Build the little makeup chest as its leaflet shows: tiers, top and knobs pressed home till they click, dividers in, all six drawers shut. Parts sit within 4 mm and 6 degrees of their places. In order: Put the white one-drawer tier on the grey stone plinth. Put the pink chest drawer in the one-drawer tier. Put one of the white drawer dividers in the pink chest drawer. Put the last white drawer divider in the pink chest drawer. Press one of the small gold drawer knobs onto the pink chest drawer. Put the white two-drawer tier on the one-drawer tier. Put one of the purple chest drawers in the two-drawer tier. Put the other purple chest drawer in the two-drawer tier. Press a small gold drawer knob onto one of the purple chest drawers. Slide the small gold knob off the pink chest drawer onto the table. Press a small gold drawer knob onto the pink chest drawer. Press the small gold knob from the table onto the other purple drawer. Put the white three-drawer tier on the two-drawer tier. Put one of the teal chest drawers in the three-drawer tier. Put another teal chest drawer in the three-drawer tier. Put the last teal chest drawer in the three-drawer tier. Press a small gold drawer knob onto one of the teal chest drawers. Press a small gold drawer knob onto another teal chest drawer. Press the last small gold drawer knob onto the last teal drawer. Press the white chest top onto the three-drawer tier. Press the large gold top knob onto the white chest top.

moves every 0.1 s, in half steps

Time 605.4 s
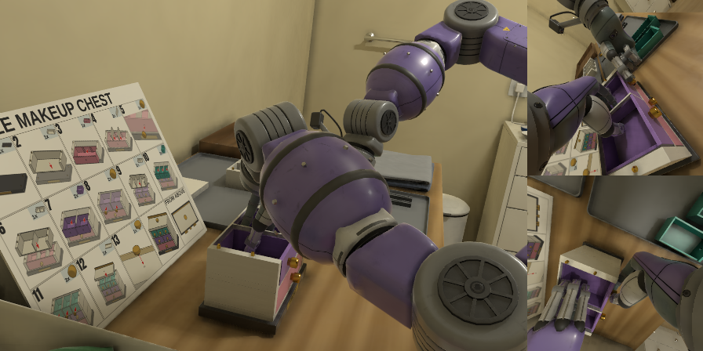C519 R525585435449535421514594532001t510536624i516558625m507545563r489543556e596507503 L506586428475596509471502404030t515476625i521431625m504431625r487430622e549559345

R492502498
Li501488502
hold
Lt500499499
hold
Rt506525490i505475489
R494502499t505522491i504477490
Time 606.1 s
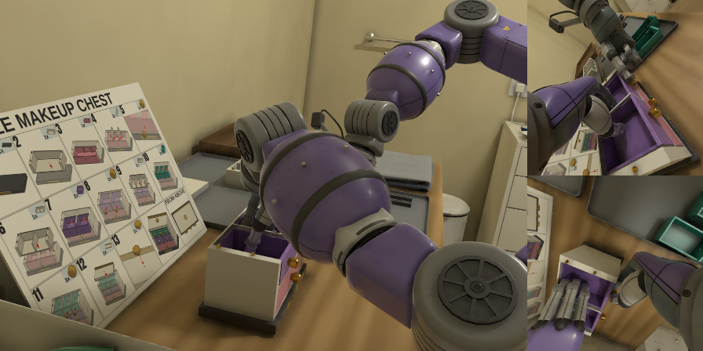C519 R525585435449535421514594532001t511536624i516558625m507545563r489543556e596507503 L506586428475596509471502404029t515475624i521431625m504431625r487430622e549559345

R496502499t505521492i504479491
Rt505519493i504480492
R496502499i502481492 Li501487502
Rt503518494i501482493
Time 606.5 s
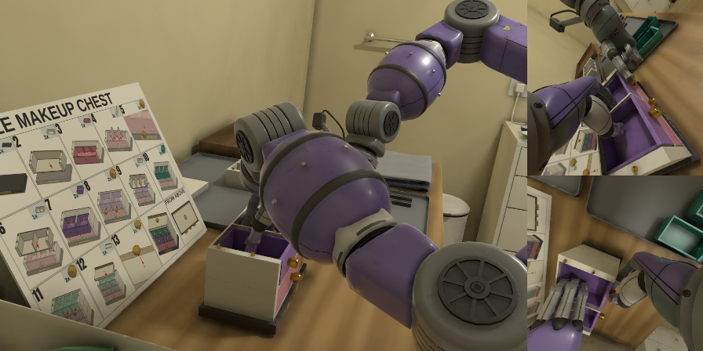C519 R526585435449535421514594532001t513536624i519559626m507545563r489543556e596507503 L506586428475596509471502404029t515475624i521431625m504431625r487430622e549559345

Rt502517494
R496502499
Ri501483493
Rt503516494
R496502499
